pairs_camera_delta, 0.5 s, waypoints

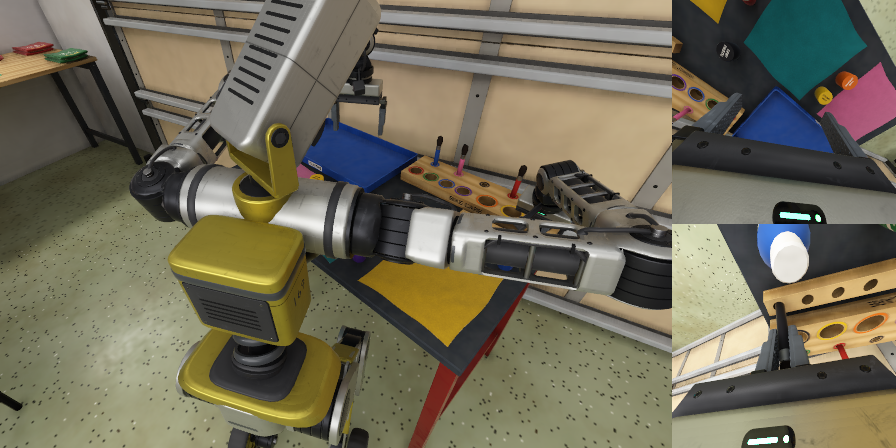R 501 9 818, 32 47 82, -71 -46 54, 14. L 59 -256 881, 3 75 66, -96 -16 22, 110. Base. Camera 648, -3 -75 -66

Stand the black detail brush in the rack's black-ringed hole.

R: position x=-11 y=-49 z=-3 rotation rx=-0.1 ry=-0.5 rz=-0.7 grip=-4 | L: position x=+0 y=+0 z=+0 | base forward=+0 left=+0 turn_left=+0.0
